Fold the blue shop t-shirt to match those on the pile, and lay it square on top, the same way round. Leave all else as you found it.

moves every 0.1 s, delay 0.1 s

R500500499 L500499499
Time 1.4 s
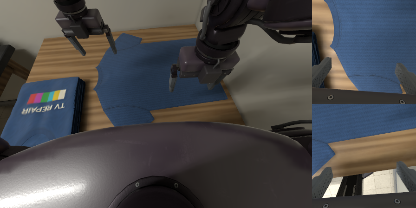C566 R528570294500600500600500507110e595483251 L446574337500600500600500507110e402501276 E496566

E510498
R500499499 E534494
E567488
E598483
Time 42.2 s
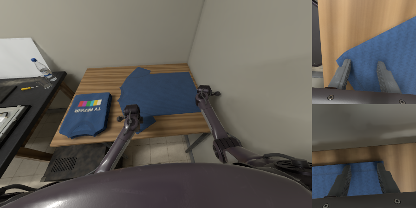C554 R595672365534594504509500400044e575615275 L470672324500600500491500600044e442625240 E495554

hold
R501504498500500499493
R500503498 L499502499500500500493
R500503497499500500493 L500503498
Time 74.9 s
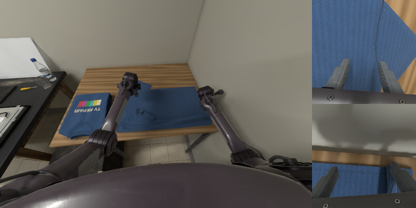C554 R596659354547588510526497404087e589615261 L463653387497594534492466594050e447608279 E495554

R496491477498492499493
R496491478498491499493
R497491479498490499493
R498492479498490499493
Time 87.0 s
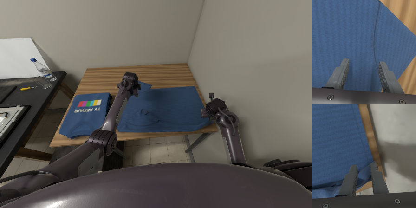C554 R588652335532590528595470489022e578622233 L463653387497594534492466594050e447608279 E495554

R499499503504515504500
R500500504503514504500
R501501504503514504500
R500501504503514504500
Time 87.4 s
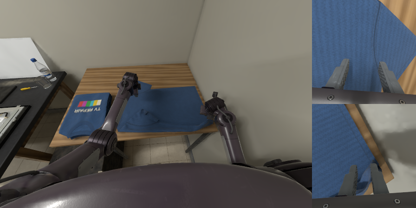C554 R588652337532591527591478465022e579622235 L463653387497594534492466594050e447608279 E495554

R500500506503514504500
R501501506503514504500
R501501506503515503500
R501502506502515503500
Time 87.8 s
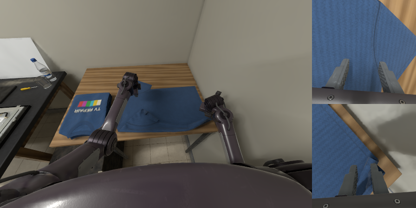C554 R588653339532592524584485448022e579622238 L463653387497594534492466594050e447608279 E495554

R501502506503514504500
R500502506503514504500
R500502506503514504500
R501503506502513503500
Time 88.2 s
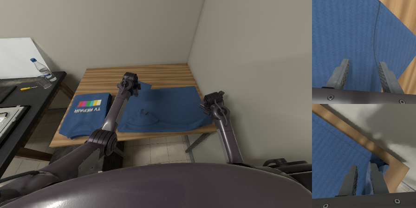C554 R589655343532593520569492428022e580622243 L463653387497594534492466594050e447608279 E495554

R501504506501512503500
R501504506501512503500
R500505506500512502500
R501506506500512502500
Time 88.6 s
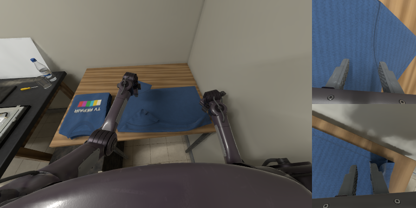C554 R590657346530594516554497416022e579622248 L463653387497594534492466594050e447608279 E495554

R501507507500512502500
R501508506500512503500
R501508506500512503500
R500509507501512502500
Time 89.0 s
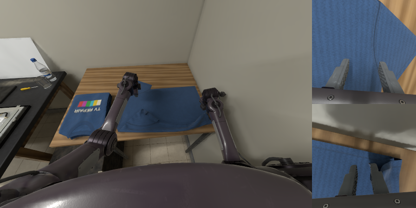C554 R591660349530595510537498407022e578621254 L463653387497594534492466594050e447608279 E495554

R500510507501512502500
R501510507500512502500
R501510507500511502500
R501510507500510502500
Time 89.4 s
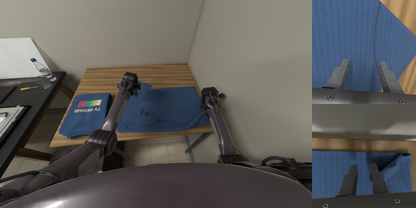C554 R591665353527596504519499402022e577620259 L463653387497594534492466594050e447608279 E495554

R500506504500507502500
hold
hold
hold
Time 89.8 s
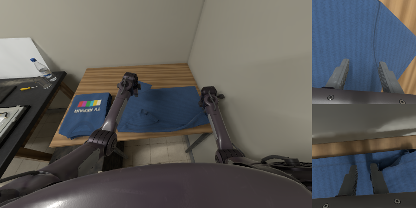C554 R592668355525597501509499400022e576619263 L463653387497594534492466594050e447608279 E495554

hold
hold
hold
Le505498502
Le509498502
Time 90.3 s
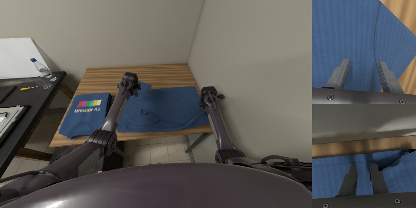C554 R592668355525597502509499400022e576620263 L463653387497594534492466594050e447608279 E495554

Le511498502
L500499498500500500505e510497503
L502499496499502501500e507497502
L504499492498504501500
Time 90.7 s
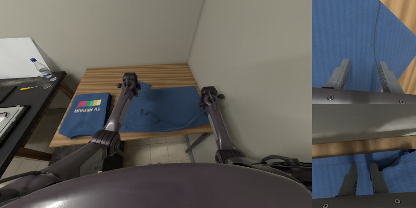C554 R592668355525597502509499400022e576620263 L463653387498594534491466594050e451607279 E495554

L506499488497506502500
L507499486496508502505
L508498484495509502497
L509499482495510502500
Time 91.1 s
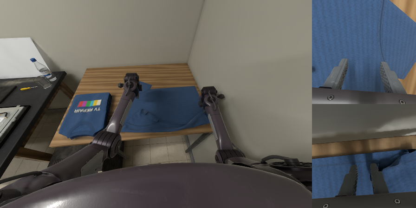C554 R592668355525597502509499400022e576620263 L465653383498595531499469595055e452609277 E495554

L510500481495510502500
L510500480494511503500
L511500478493512503500
L511500478493511502500
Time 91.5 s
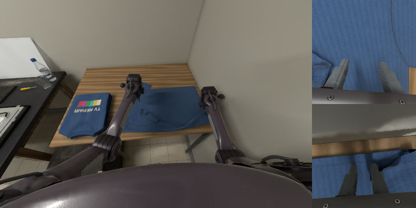C554 R592668355525597502509499400022e576620263 L470653375498598522517479596052e452611275 E495554

L511502478494511501500
L511504478494510500500
L510507478493509500500
L509508479493509500500
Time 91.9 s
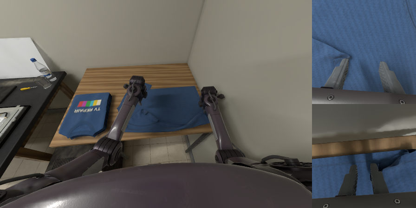C554 R592668355525597502509499400022e576620263 L475654366499599513533488593052e453613272 E495554

L507510480494508500500
L507510482495507500500
L506509484496506500500
L505507486497506500500
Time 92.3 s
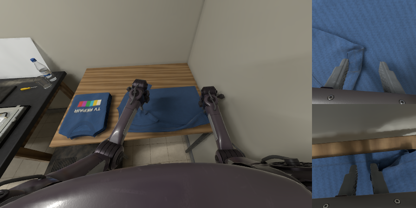C554 R592668355525597502509499400022e575620263 L479659357500600504545497589052e454614269 E495554

L503504491498504500500
hold
hold
L499499499
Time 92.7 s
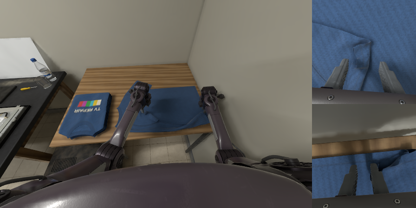C554 R592668355525597502509499400022e575620263 L481661354500600500550500587052e455615267 E495554

hold
L499500499
L498504499
L498508498
L497511498
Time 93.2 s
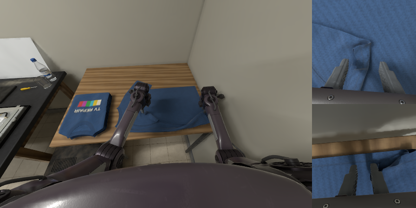C554 R592668355525597502509499400022e575620263 L481662354500600500550500587052e455615267 E495554

L497512498
L497513499500500499500
L497513499
L498511498
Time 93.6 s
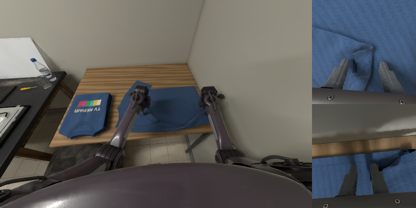C554 R592668355525597502509499400022e575620263 L480668354500600500550500587052e455616266 E495554

L498508498
L498504499
hold
hold
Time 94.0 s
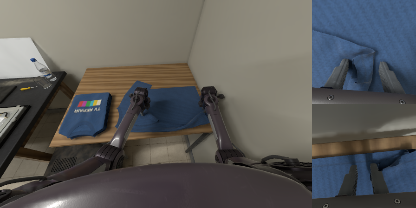C554 R592668355525597502509499400022e575620263 L479671353500600500550500587052e455616266 E495554

L499499498500500500497
hold
L499500499500500500497
L499500499500500500497
L500499499500500500497
hold
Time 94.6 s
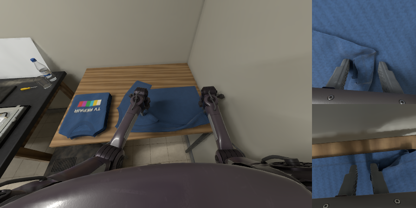C554 R592668355525597502509499400022e575620263 L479671353500600500550500587046e455616266 E495554

L499499499500500500497
hold
L499499499500500500497
hold
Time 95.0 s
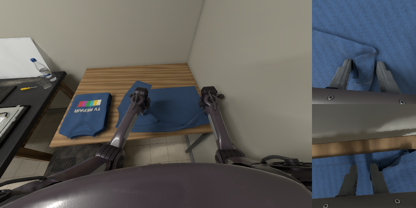C554 R592668355525597502509499400022e575620263 L479671353500600500550500587040e455616266 E495554

L500499499500500500497
hold
L499500499500500500497
hold
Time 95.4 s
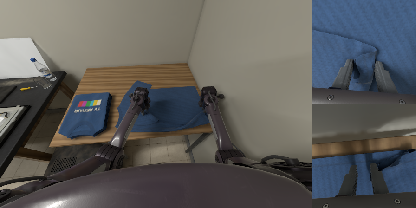C554 R592668355525597502509499400022e575620263 L479671353500600499550501587034e455616266 E495554

L499499499501500499497
hold
L499499499500500500497
hold
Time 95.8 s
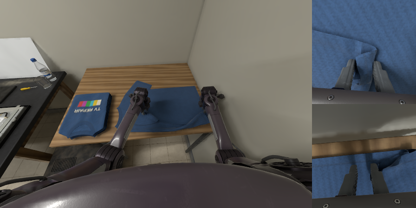C554 R592668355525597502509499400022e575620263 L479671353501600500550500587031e455616265 E495554

L499500499500500500497
hold
L500499499500500500497
hold
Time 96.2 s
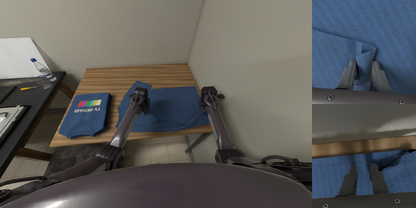C554 R592668355525597502509499400022e575620263 L479671353500600500550500587022e455616266 E495554

L499499499500500500497
hold
L499499499500500500497
hold
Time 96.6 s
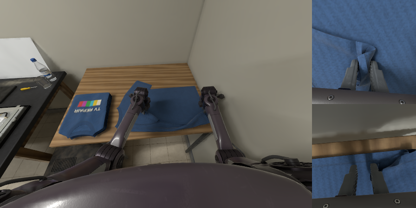C554 R592668355525597502509499400022e575620263 L479671353500600499550500587017e455616266 E495554

L499500499500500500497
hold
L499499499501500500497
hold
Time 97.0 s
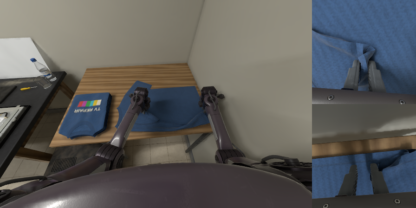C554 R592668355525597502509499400022e575620263 L479671353500600499550501587014e455616266 E495554

L499500498500499500497
hold
L500499499500500500497
hold
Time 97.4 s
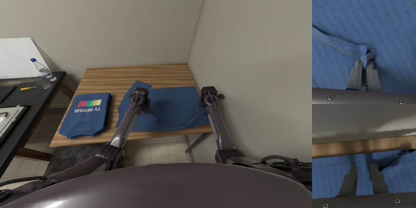C554 R592668355525597502509499400022e575620263 L479671353500600500549500587006e455616266 E495554

hold
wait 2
L499500499500500499506
hold
L499499499500500500500
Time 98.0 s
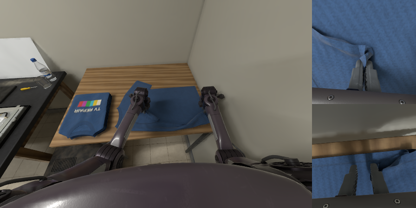C554 R592668355525597502509499400022e575620263 L479671353501600500550500587004e455616266 E495554

hold
hold
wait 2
R500495498501500500500 L498494498501499500500
R500492497502500500500 L497488496502499500500
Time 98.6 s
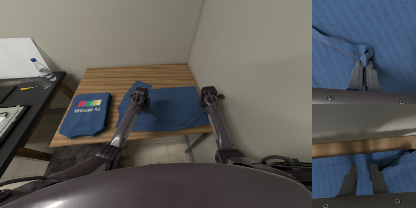C554 R592668355525597502509499400022e575620263 L479671353500600500549500587004e455616266 E495554

R500489496 L496485495502499500500
R500488495502500499500 L495484494502498500500
R500488495502500499500 L495483493503498500500
R500488494502500500500 L495482492503498501500
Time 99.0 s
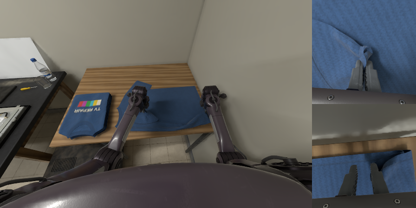C554 R592664353526596505509502400022e576620261 L478664352500600504547497588004e453618263 E495554

R501487494502500500500 L495480491503497501500
R501487493503500500500 L494480489503497500500
R501487491503501500500 L494480487504497500500
R500487490503501500500 L493479485504497500500
